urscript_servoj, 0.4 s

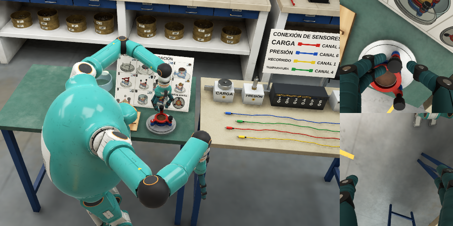R joints 65 111 -54 130 107 -81 -52, 297 -383 162, 0 0 -100, 0 100 0, 126, tips 0 -75 146, 12 74 147, -12 74 147. L joints 82 60 -70 115 -90 89 69, 400 166 85, -2 2 -100, 100 -5 -2, 34, tips 0 26 145, 12 -25 147, -12 -25 146. Torso joints 485. Base. Camera -185 -1083 1260, 34 67 -66, 91 -42 4
servoj([1.1307, 1.9317, -0.9440, 2.2668, 1.8718, -1.4131, -0.9036]) # right
rq_move(0) # right
set_thumb([0.000, -0.075, 0.146]) # right
set_index([0.012, 0.074, 0.147]) # right
set_middle([-0.012, 0.074, 0.147]) # right
servoj([1.4263, 1.0442, -1.2138, 1.9990, -1.5779, 1.5485, 1.2050]) # left
rq_move(187) # left
set_thumb([0.000, 0.026, 0.145]) # left
set_index([0.012, -0.025, 0.147]) # left
set_middle([-0.012, -0.025, 0.146]) # left
set_torso([0.485])
set_base([0.000, 0.000, 0.0000])

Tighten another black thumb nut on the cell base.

servoj([1.1278, 1.9254, -0.9463, 2.2642, 1.8684, -1.4144, -0.9021]) # right
servoj([1.4142, 1.0585, -1.2114, 1.9944, -1.5656, 1.5294, 2.0356]) # left
set_torso([0.486])
set_base([0.000, 0.000, 0.0002])
